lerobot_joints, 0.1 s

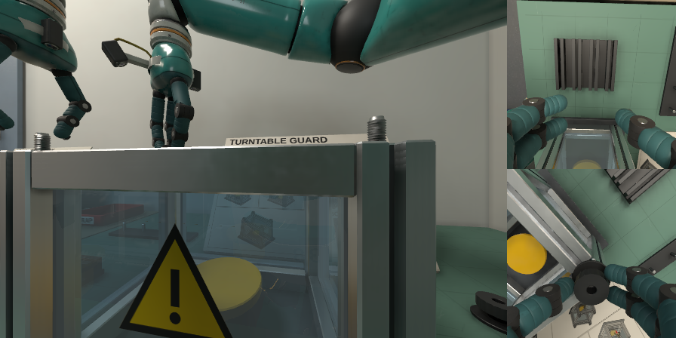R joints 124 36 -67 82 -76 103 -130, 484 17 212, 1 0 -100, 90 43 1, 27, tips 0 -24 145, 12 20 146, -12 20 147. L joints 131 69 -84 94 -65 98 25, 498 194 237, -1 0 -100, 88 -48 -1, 43, tips 0 31 145, 12 -30 146, -12 -30 146. Torso joints 420. Base. Head -17 0. Camera 187 -27 175, 96 -30 0, -30 -96 0
{"right_j1.pos": 124.0, "right_j2.pos": 36.2, "right_j3.pos": -67.2, "right_j4.pos": 82.0, "right_j5.pos": -76.2, "right_j6.pos": 102.7, "right_j7.pos": -129.9, "right_grip.pos": 22, "right_thumb_x.pos": 0.0, "right_thumb_y.pos": -24.1, "right_thumb_z.pos": 145.5, "right_index_x.pos": 11.5, "right_index_y.pos": 19.8, "right_index_z.pos": 146.3, "right_middle_x.pos": -11.5, "right_middle_y.pos": 20.4, "right_middle_z.pos": 147.0, "left_j1.pos": 131.1, "left_j2.pos": 69.2, "left_j3.pos": -84.4, "left_j4.pos": 93.8, "left_j5.pos": -65.0, "left_j6.pos": 97.8, "left_j7.pos": 25.4, "left_grip.pos": 34, "left_thumb_x.pos": 0.0, "left_thumb_y.pos": 30.6, "left_thumb_z.pos": 145.3, "left_index_x.pos": 11.5, "left_index_y.pos": -29.9, "left_index_z.pos": 146.1, "left_middle_x.pos": -11.5, "left_middle_y.pos": -29.8, "left_middle_z.pos": 146.3, "t1.pos": 419.8, "forward.pos": 0.0, "left.pos": 0.0, "turn_left.pos": 0.0, "pan.pos": -17.2, "tilt.pos": 0.0}

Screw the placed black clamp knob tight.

{"right_j1.pos": 124.0, "right_j2.pos": 36.2, "right_j3.pos": -67.2, "right_j4.pos": 82.0, "right_j5.pos": -76.2, "right_j6.pos": 102.7, "right_j7.pos": -129.9, "right_grip.pos": 20, "right_thumb_x.pos": 0.0, "right_thumb_y.pos": -23.6, "right_thumb_z.pos": 144.9, "right_index_x.pos": 11.5, "right_index_y.pos": 15.8, "right_index_z.pos": 146.3, "right_middle_x.pos": -11.5, "right_middle_y.pos": 20.8, "right_middle_z.pos": 145.9, "left_j1.pos": 131.1, "left_j2.pos": 69.2, "left_j3.pos": -84.4, "left_j4.pos": 93.8, "left_j5.pos": -65.0, "left_j6.pos": 97.8, "left_j7.pos": 25.4, "left_grip.pos": 35, "left_thumb_x.pos": 0.0, "left_thumb_y.pos": 31.3, "left_thumb_z.pos": 145.1, "left_index_x.pos": 11.5, "left_index_y.pos": -29.2, "left_index_z.pos": 146.0, "left_middle_x.pos": -11.5, "left_middle_y.pos": -29.1, "left_middle_z.pos": 146.2, "t1.pos": 419.8, "forward.pos": 0.0, "left.pos": 0.1, "turn_left.pos": 0.0, "pan.pos": -17.0, "tilt.pos": 0.0}
